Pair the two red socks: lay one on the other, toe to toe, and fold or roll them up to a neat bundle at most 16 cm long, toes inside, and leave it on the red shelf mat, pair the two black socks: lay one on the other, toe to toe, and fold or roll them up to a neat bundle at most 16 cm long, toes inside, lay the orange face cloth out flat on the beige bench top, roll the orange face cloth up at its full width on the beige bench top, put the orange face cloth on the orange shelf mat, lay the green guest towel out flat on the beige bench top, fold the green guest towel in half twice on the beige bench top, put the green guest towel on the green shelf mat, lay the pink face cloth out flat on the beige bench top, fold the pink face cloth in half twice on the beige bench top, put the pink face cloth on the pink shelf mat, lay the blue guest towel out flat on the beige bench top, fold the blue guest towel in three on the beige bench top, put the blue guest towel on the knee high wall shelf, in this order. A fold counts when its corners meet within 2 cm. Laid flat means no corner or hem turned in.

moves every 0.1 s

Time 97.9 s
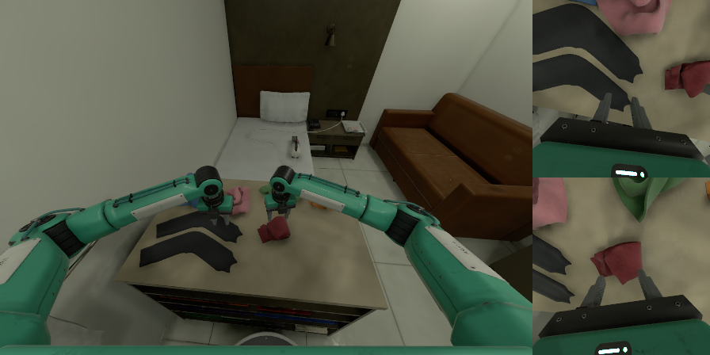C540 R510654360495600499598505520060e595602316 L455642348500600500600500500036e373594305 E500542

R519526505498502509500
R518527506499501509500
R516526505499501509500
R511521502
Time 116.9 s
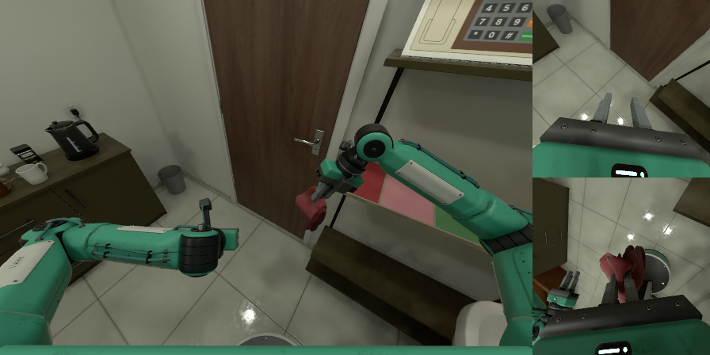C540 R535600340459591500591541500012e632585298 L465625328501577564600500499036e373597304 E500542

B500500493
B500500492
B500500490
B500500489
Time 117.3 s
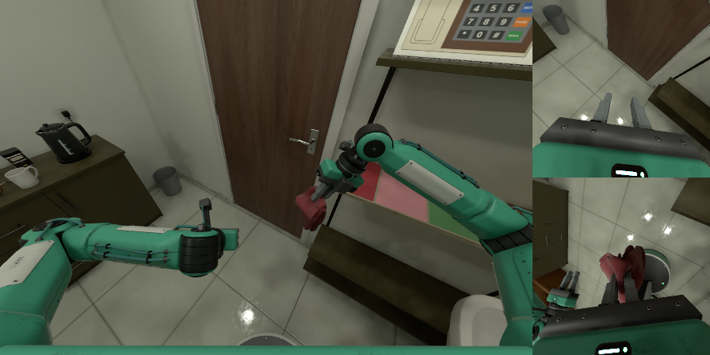C540 R535600340459591500591541500012e632585298 L465625328501577564600500499036e374597304 E500542

B500500489
B500500489
B500500488
B500500486
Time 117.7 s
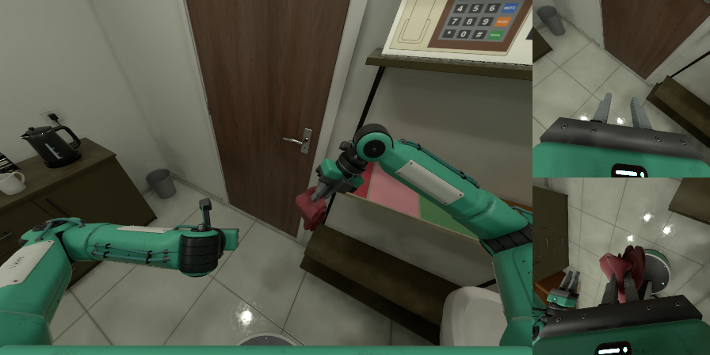C540 R535600340459591500591541500012e631585299 L465625328501577564600500499036e373597304 E500542

B500500486
B500500485
B500500485
B500500484
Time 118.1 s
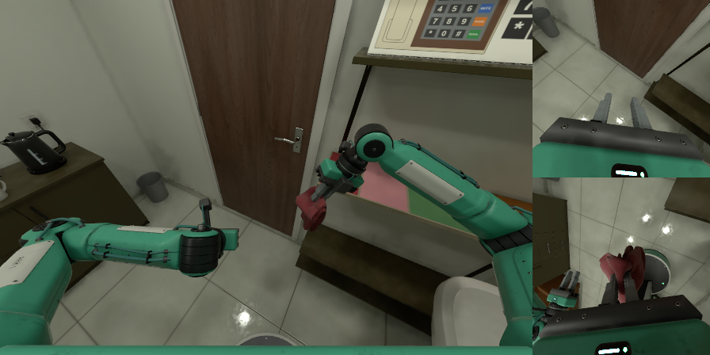C540 R535600340459591500591541500012e632585298 L465625328501577564600500499036e374597304 E500542

B500500484
B500500483
B500500483
B500500483
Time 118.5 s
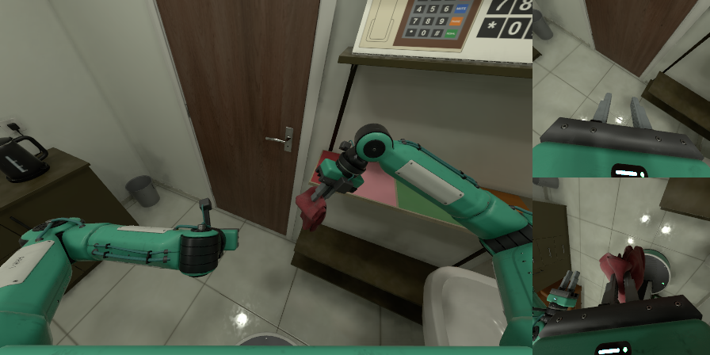C540 R535600340459591500591541500012e631585299 L465625328501577564600500499036e373597304 E500542

B500500482
B500500482
B500500482
B500500482
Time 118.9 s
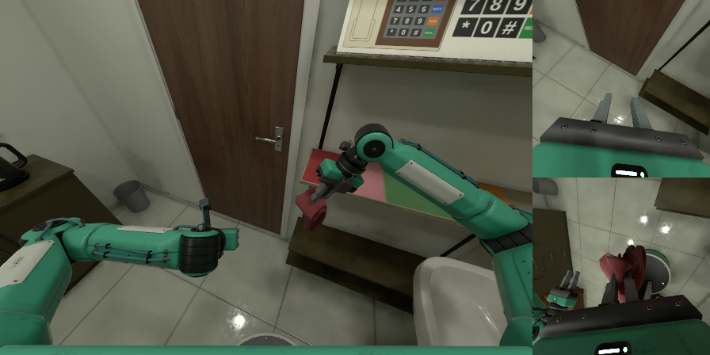C540 R535600340459591500591541500012e631585299 L465625328501577564600500499036e373597303 E500542

B500500482
B500500482
B500500482
B500500482
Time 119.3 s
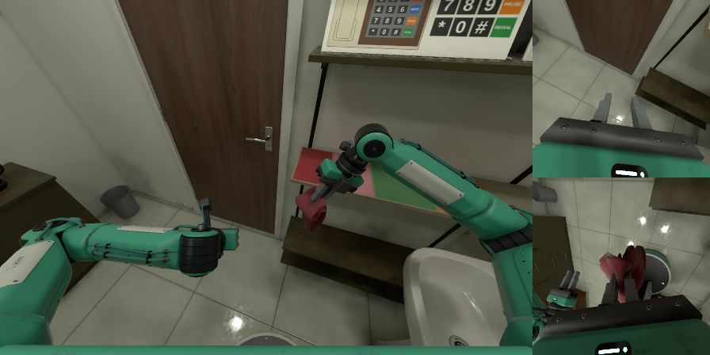C540 R535600340459591500591541500012e631585299 L465625328501577564600500499036e373597303 E500542

B500500482
B500500483
B500500483
B500500483
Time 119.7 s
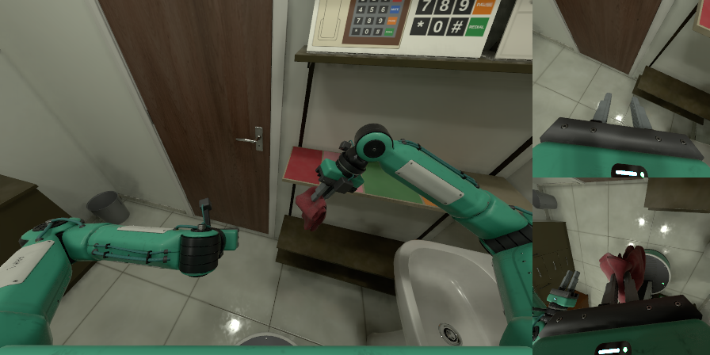C540 R535600340459591500591541500012e631585299 L465625328501577564600500499036e373597303 E500542

B500500484
B500500485
B500500485
B500500485
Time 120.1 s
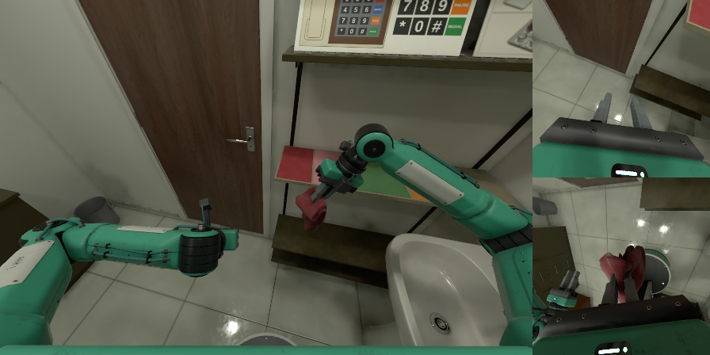C540 R535600340459591500591541500012e632585298 L465625328501577564600500499036e374597304 E500542

B500500486
B500500487
B500500488
B500500489
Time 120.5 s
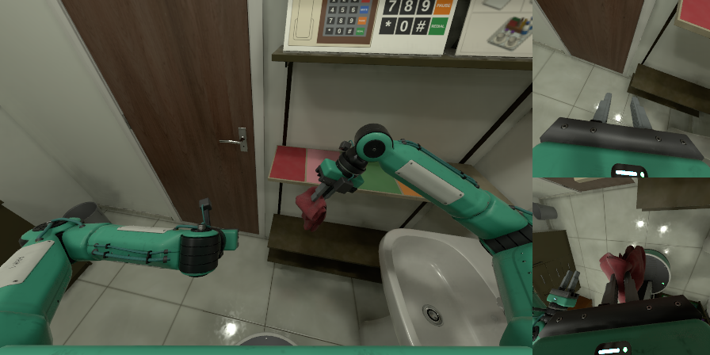C540 R535600340459591500591541500012e631585298 L465625328501577564600500499036e373597304 E500542

B500500490
B500500490
B500500491
B500500492
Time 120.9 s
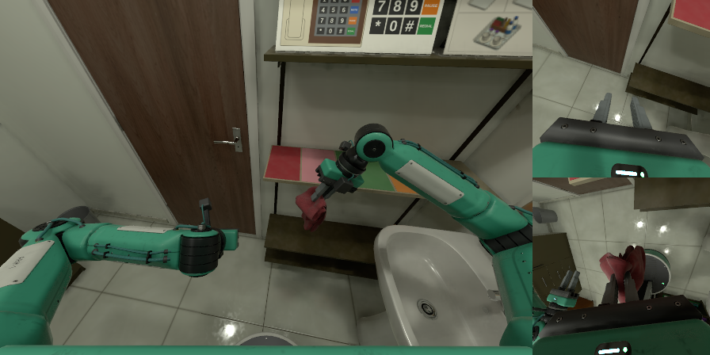C540 R535600340459591500591541500012e632585298 L465625328501577564600500499036e374597304 E500542

B500500493
B500500494
B500500496
B500500497
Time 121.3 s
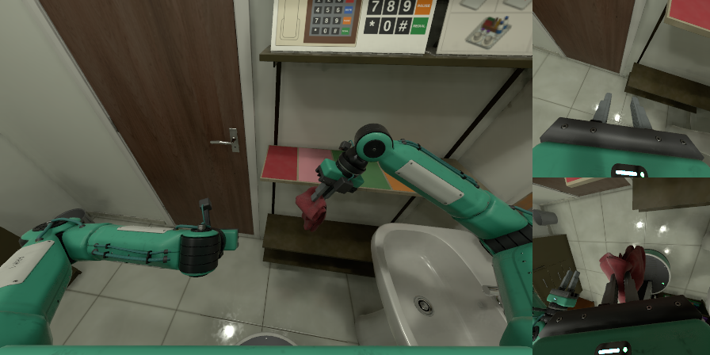C540 R535600340459591500591541500012e632585298 L465625328501577564600500499036e374597304 E500542

B500500497
hold
B500500498
B500500488
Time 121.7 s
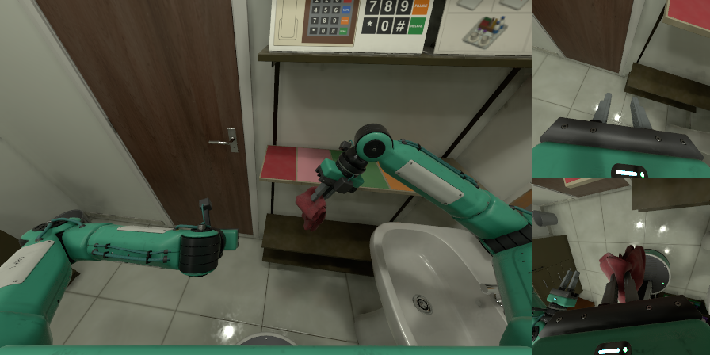C540 R535600340459591500591541500012e632585298 L465625328501577564600500499036e373597304 E500542

B500500472
B500500461
B500500461
B500500471
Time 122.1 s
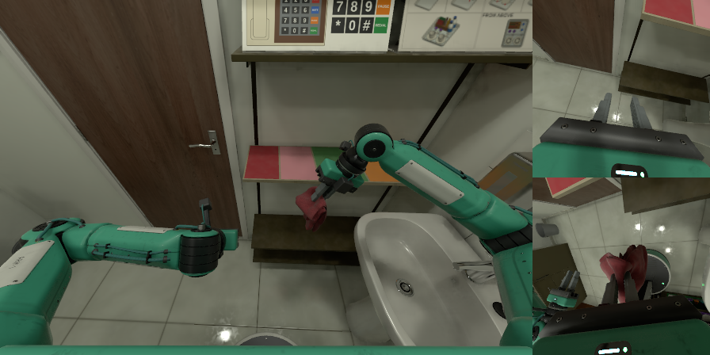C540 R534600340459591500591541500012e630585299 L465625328501577564600500499036e372597303 E500542

hold
hold
hold
hold
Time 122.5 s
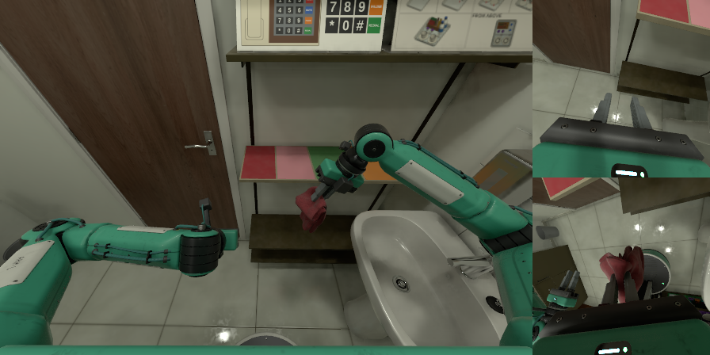C540 R535600340459591500591541500012e632585298 L465625328501577564600499499036e374597304 E500542

hold
hold
hold
hold
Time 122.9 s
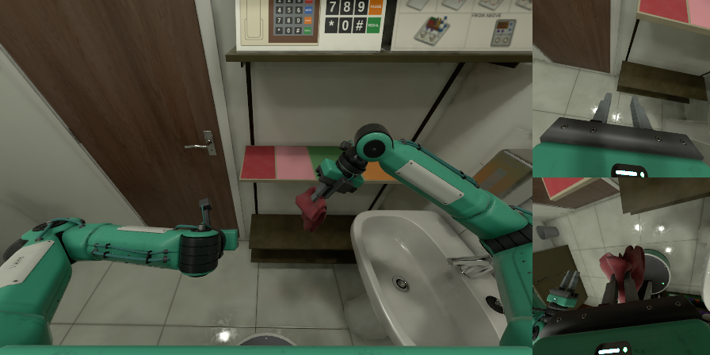C540 R535600340459591500591541500012e632585298 L465625328501577564600500499036e374597304 E500542

hold
hold
hold
hold
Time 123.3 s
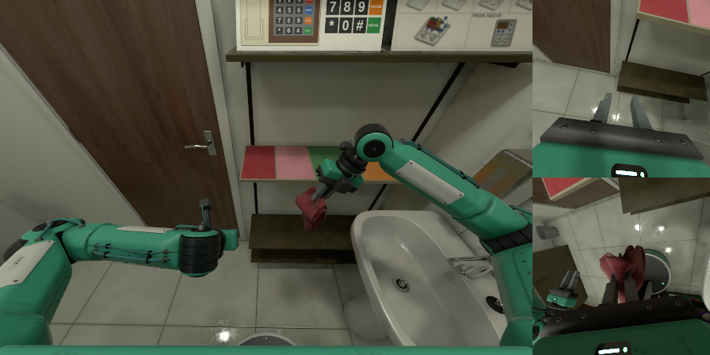C540 R535600340459591500591541500012e632585298 L465625328501577564600500499036e374597304 E500542

hold
hold
B501501500
B503502500
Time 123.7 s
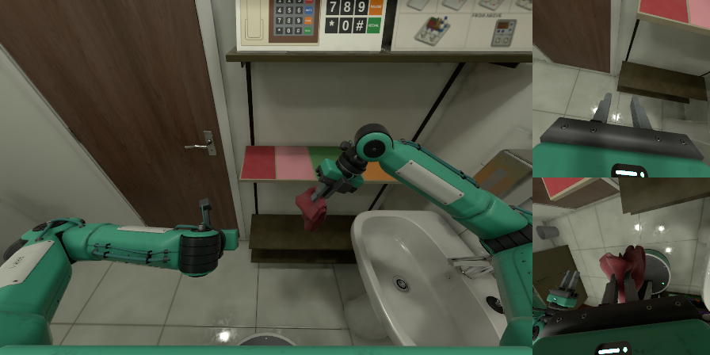C540 R535600340459591501591541500012e632585298 L465625329501577564600500499036e374597304 E500542

B504502500
B505502500
B507503501
B508504501
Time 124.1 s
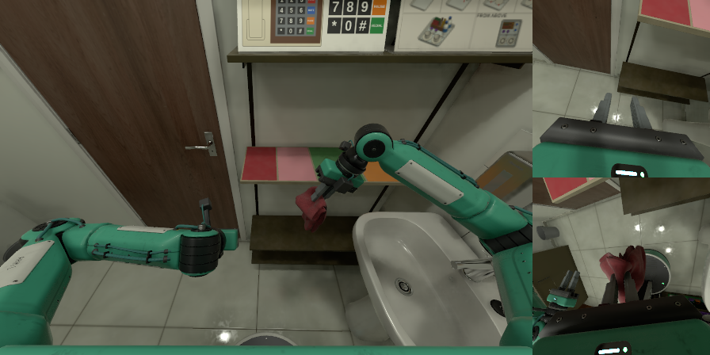C540 R534600340459591501591541500012e632585298 L465625329501577564600500499036e374597304 E500542

B508505501
B508505501
B509505501
B509504501
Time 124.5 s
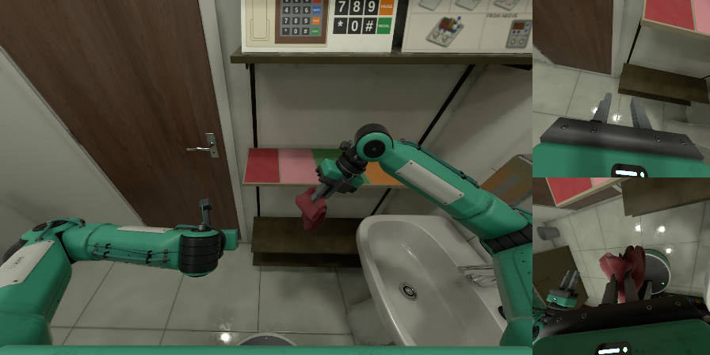C540 R535600340459591500591541500012e632585298 L465625328501577564600500499036e374597304 E500542

B509505501
B509505501
B509505500
B508504500
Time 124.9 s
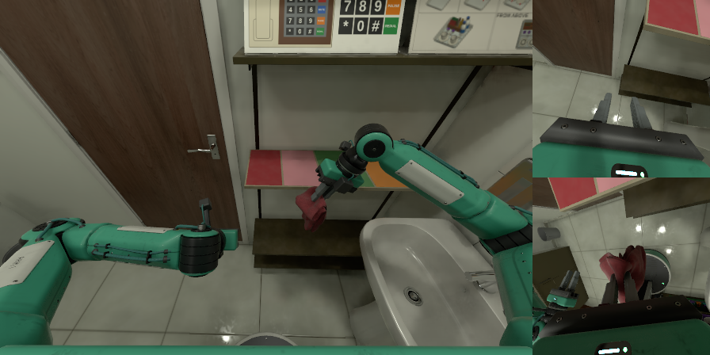C540 R535600340459591500591541500012e632585297 L465625328501577564600500499036e374597304 E500542

B507504501
B507503501
B506503501
B504502500
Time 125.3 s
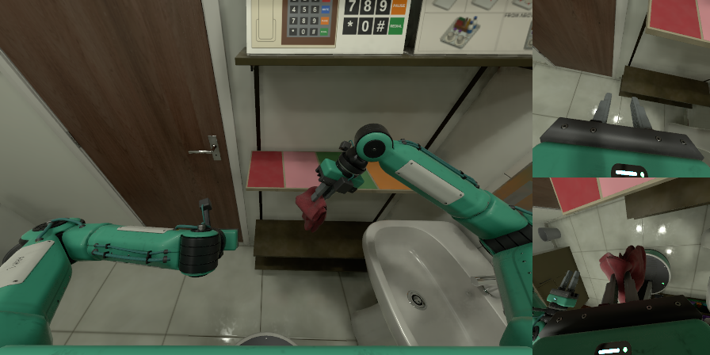C540 R535600340459591500591541500012e632585297 L465625328501577564600500499036e374597304 E500542

B503502500
hold
hold
B501500500
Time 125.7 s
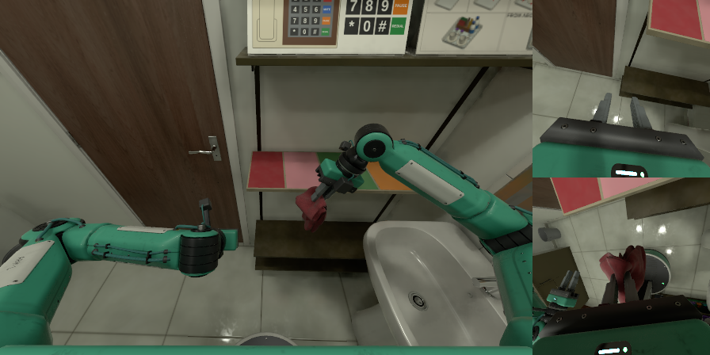C540 R535600340459591500591541500012e632585298 L465625328501577564600500499036e374597304 E500542

B502501500
B504502501
B505503501
B506503500
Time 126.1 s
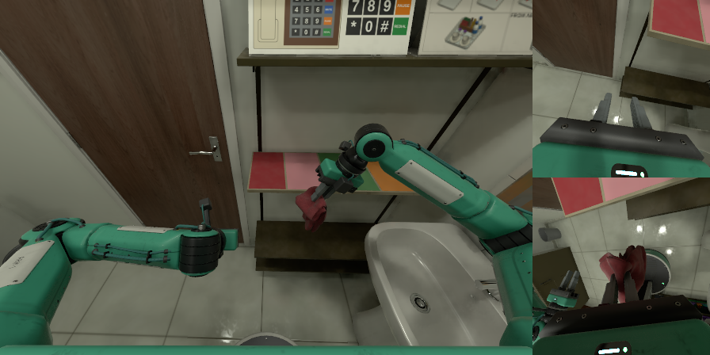C540 R535600340459591500591541500012e632585298 L465625328501577564600500499036e374597304 E500542

B507503500
B507504501
B508505501
B509505501
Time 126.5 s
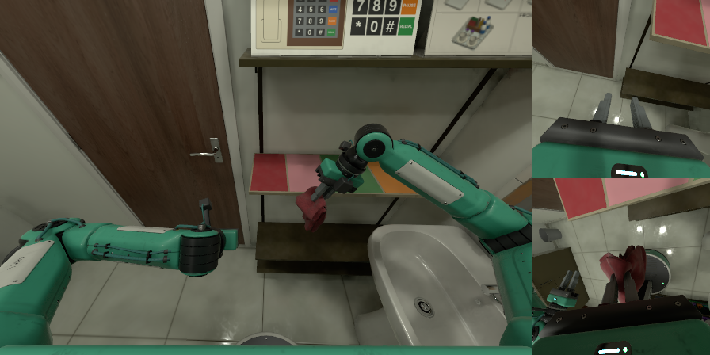C540 R534600340459591500591541500012e632585298 L465625328501577564600500499036e373597304 E500542

B509505501
B509505501
B509505501
B509504501
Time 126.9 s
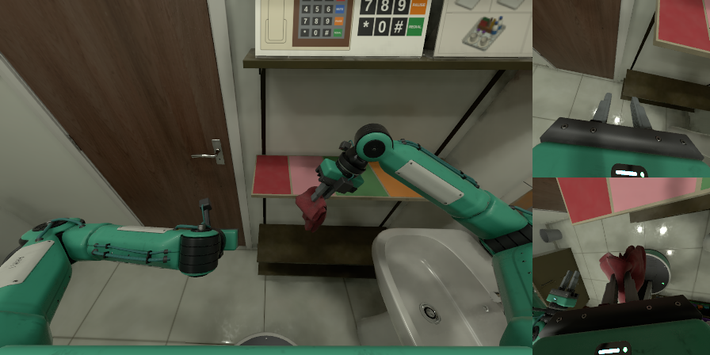C540 R535600340459591500591541500012e632585297 L465625328501577564600500499036e374597304 E500542

B508504501
B508504501
B507504500
B506503500
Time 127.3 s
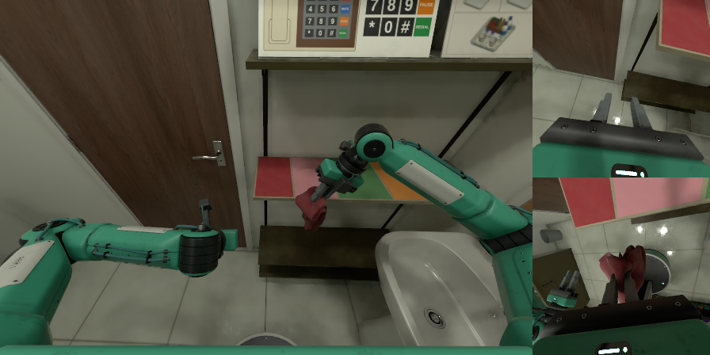C540 R535600340459591500591541500012e632585297 L465625328501577564600500499036e374597304 E500542

B504502500
B503502501
hold
B501500500
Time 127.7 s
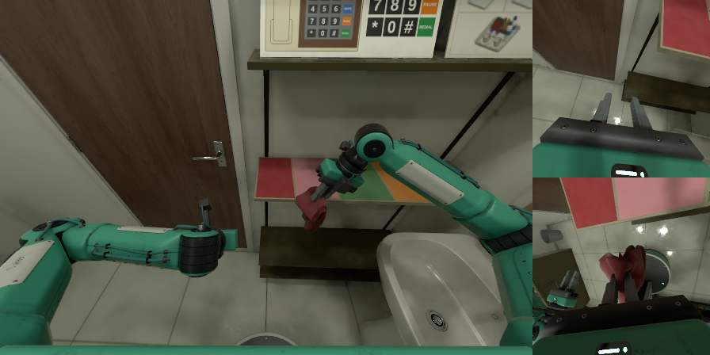C540 R535600340459591500591541500012e632585298 L465625328501577564600499499036e374597304 E500542

B501500500
B502501500
B504502500
B505503500
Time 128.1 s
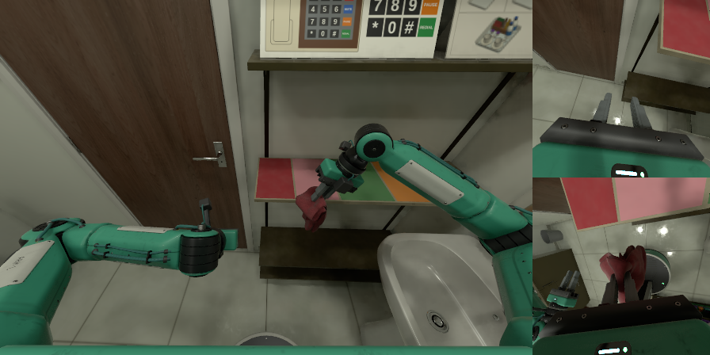C540 R535600340459591501591541500012e632585298 L465625329501577564600500499036e374597304 E500542

B506503501
B507503501
B507504501
B508505501
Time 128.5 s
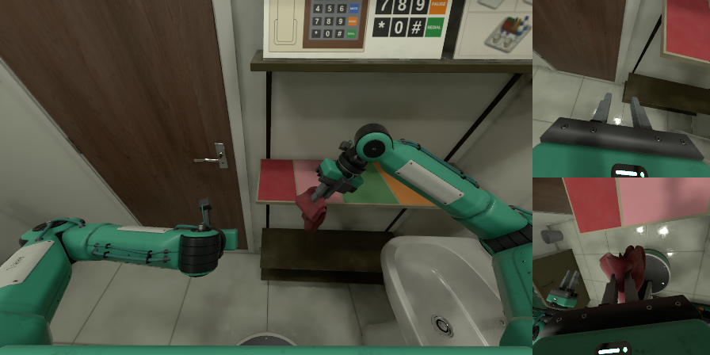C540 R534600340459591500591541500012e632585297 L465625328501577564600500499036e374597304 E500542

B509505501
B509505500
B509505500
B509505501
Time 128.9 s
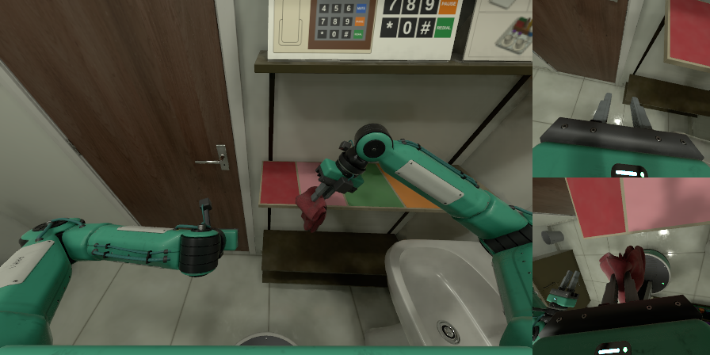C540 R535600340459591500591541500012e632585297 L465625328501577564600500499036e374597304 E500542

B509504501
B508504501
B507504501
B507504501
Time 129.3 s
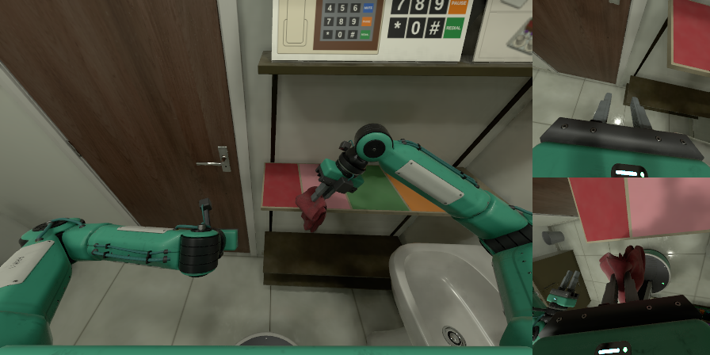C540 R535600340459591500591541500012e632585298 L465625328501577564600500499036e374597304 E500542

B506503500
B504502500
B503501501
hold
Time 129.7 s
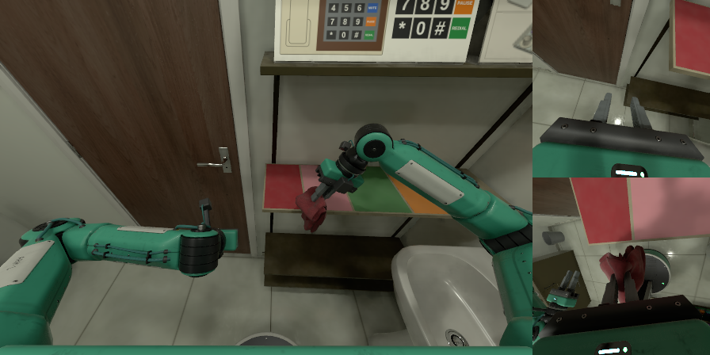C540 R535600340459591500591541500012e632585298 L465625328501577564600500499036e374597304 E500542

hold
B501501500
B503502500
B505503500
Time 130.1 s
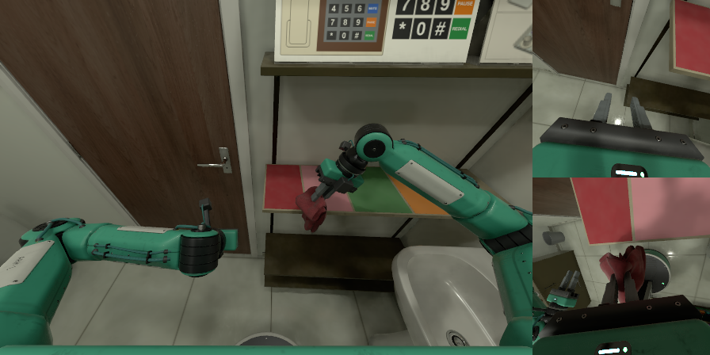C540 R535600340459591501591541500012e632585298 L465625329501577564600500499036e374597304 E500542

B506503500
B507504501
B508504501
B509505501
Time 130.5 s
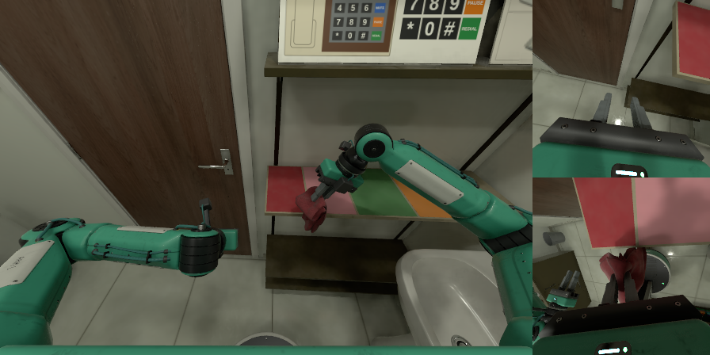C540 R535600340459591500591541500012e632585297 L465625328501577564600500499036e374597304 E500542

B509505501
B509505501
B508504501
B507504500
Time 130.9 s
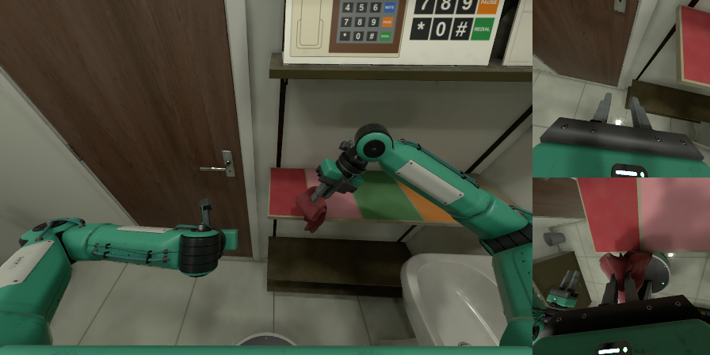C540 R535600340459591500591541500012e632585297 L465625328501577564600499499036e374597304 E500542

B506503500
B505503501
B504502501
hold
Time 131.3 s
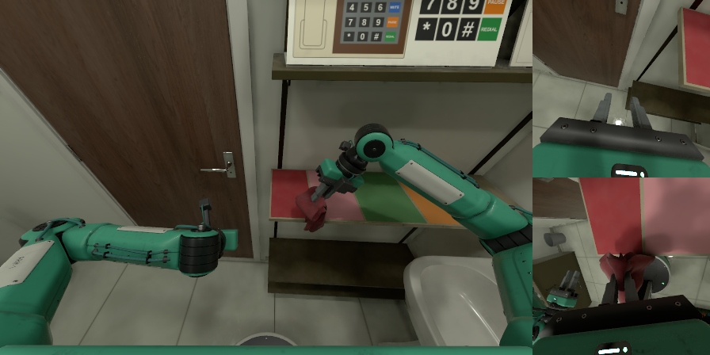C540 R535600340459591500591541500012e632585298 L465625328501577564600499499036e374597304 E500542

hold
hold
hold
hold
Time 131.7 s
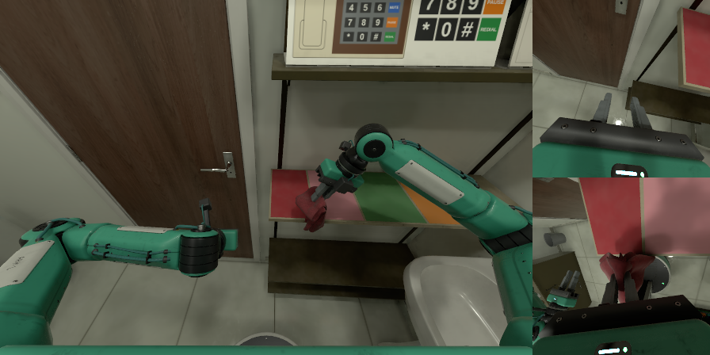C540 R535600340459591501591541500012e632585298 L465625328501577564600500499036e374597304 E500542

R497497504500508501500
R494495507500515501500
R493494508501517501500
R494494508501518502500
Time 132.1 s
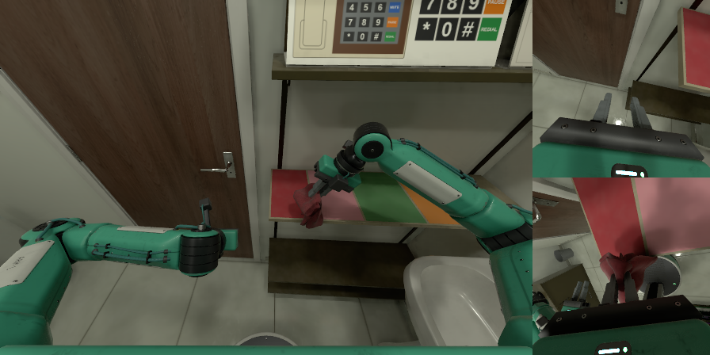C540 R532599343459591509589542482012e631585299 L465625328501577564600500499036e374597304 E500542

R494493509501518502500
R494493509501518502500
R493494508501518501500
R493494508500517501500
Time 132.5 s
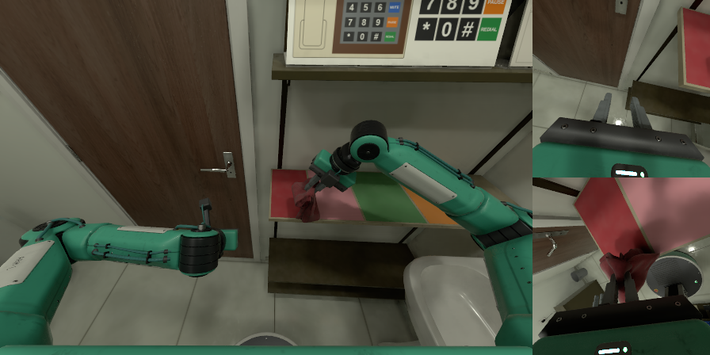C540 R530597347460590520581544462012e629585301 L465625328501577564600500499036e374597304 E500542

R493493508500517502500
R494494508501518502500
R494495509501518502500
R494495511501518501500
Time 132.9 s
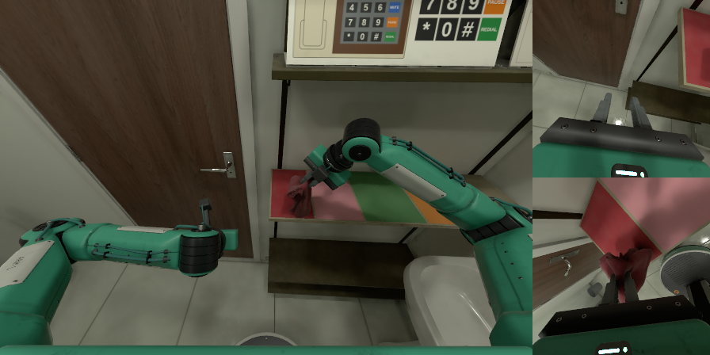C540 R527594352465588531566547441012e626585305 L465625328501577564600500499036e374597304 E500542

R495496514501518501500
R496498517501518501500
R496499518500518500500
R496500519501518500500
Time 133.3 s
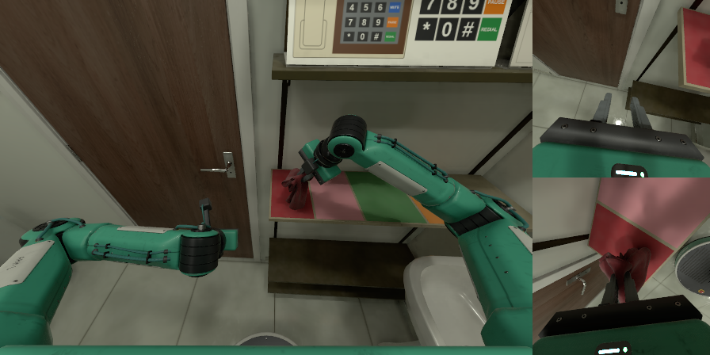C540 R525594360475588540548547426012e620584310 L465625328501577564600500499036e374597304 E500542

R496500520501519500500
R497500519501519501500e484497512
R497500519501518501500
R497500520501518500500
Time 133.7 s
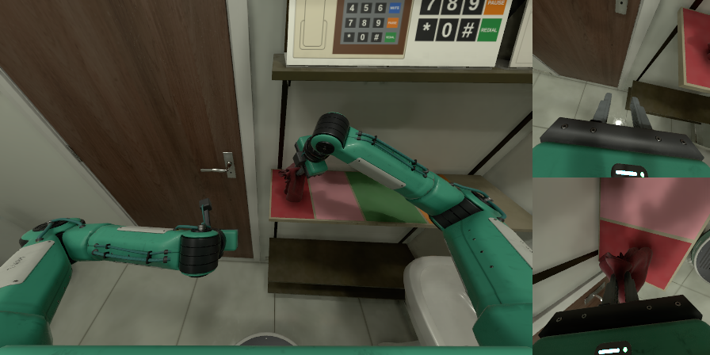C540 R524595369486588546526548416012e613584315 L465625328501577564600500499036e374597304 E500542

R496500519501518500500
R496499519502519500500
R497501518501519500500
R497503518501517501500
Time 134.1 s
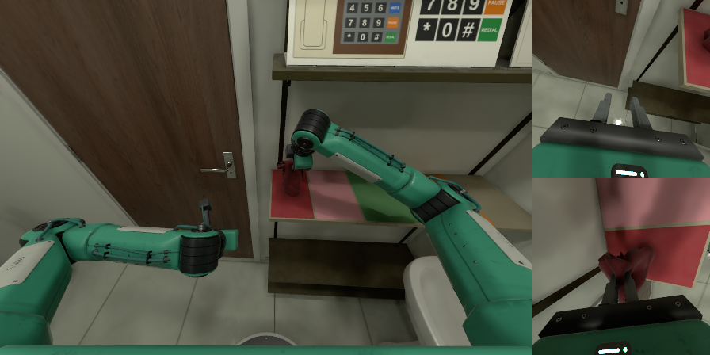C540 R523595378499587549502549413012e604584320 L465625328501577564600500499036e374597304 E500542

R498505517501510501500
R499508515501504500500
R500510513e497501501
R501510512
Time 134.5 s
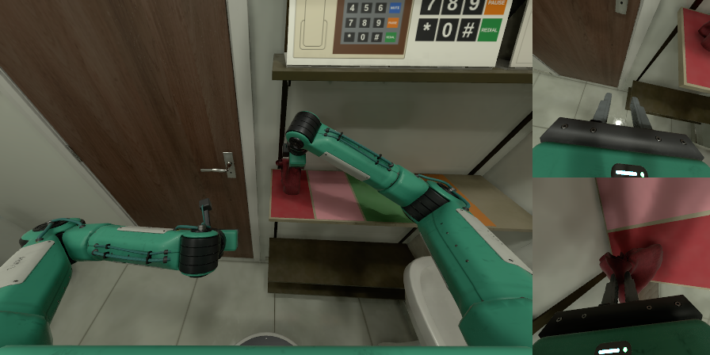C540 R522599385502587550497550413012e600585322 L465625328501577564600499499036e374597304 E500542

R501506507
hold
hold
hold
R501499499
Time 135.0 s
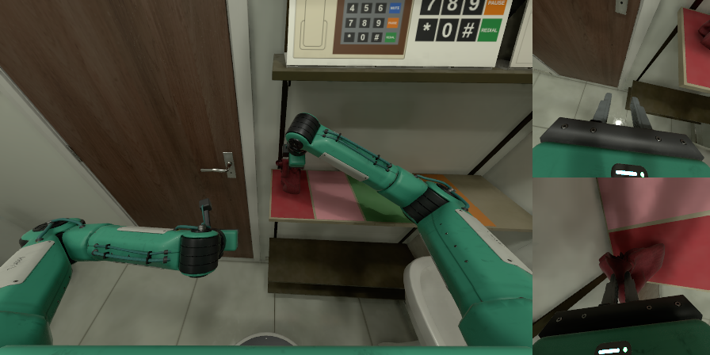C540 R522601386502586550497550414012e600585322 L465625328501577564600499499036e374597304 E500542

hold
R501499500
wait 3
R501499499
hold
hold
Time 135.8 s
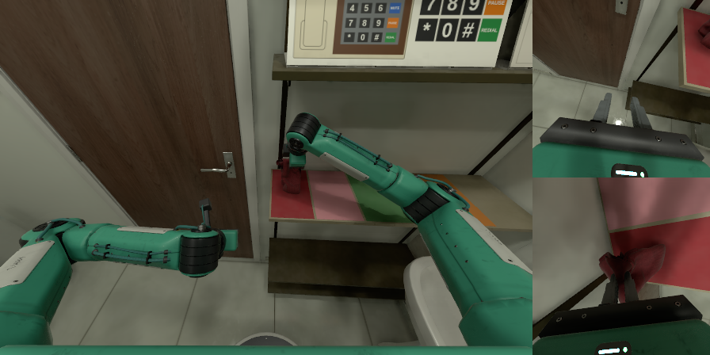C540 R523601386502587550497550414012e600585322 L465625328501577564600499499036e374597304 E500542

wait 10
R500494501
R500490504
R500488505
R500489505
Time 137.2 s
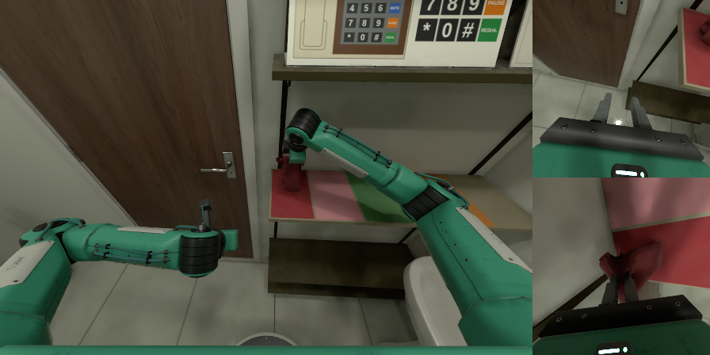C540 R522598388502587550497550413012e599583323 L465625328501577564600499499036e374597304 E500542

R500491504
R501493503
R501497501
R500500499
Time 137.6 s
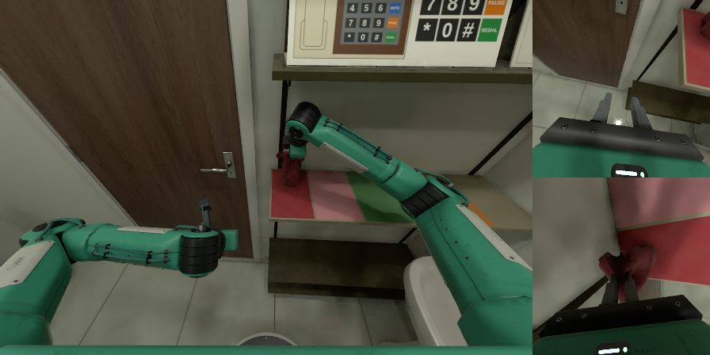C540 R523595390502587550497550414012e599582324 L465625328501577564600499499036e374597304 E500542

R500504497
R500507494
R500511489
R500513486
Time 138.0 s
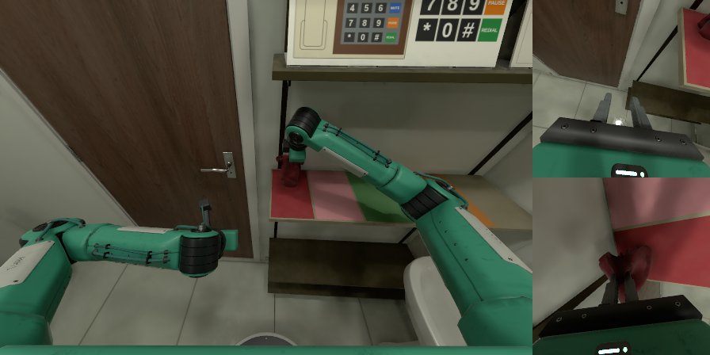C540 R522599388502587550497550414012e599584322 L465625328501577564600499499036e374597304 E500542

R500515483e506508495
R499517480
R499518479
R499519478
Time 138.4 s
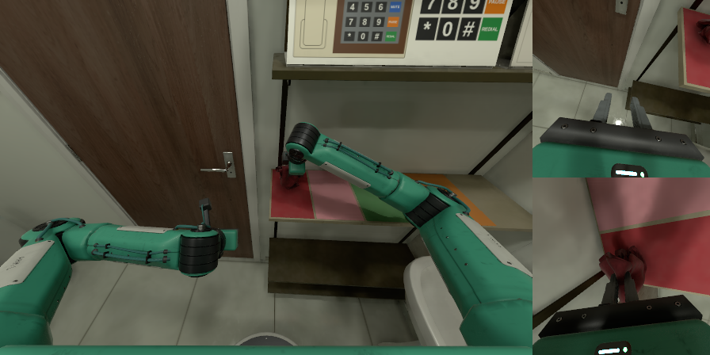C540 R522605381502586550497550414012e602588320 L465625328501577564600499499036e374597304 E500542

R500520478
R501519480
R501517482
R500516484e505507494
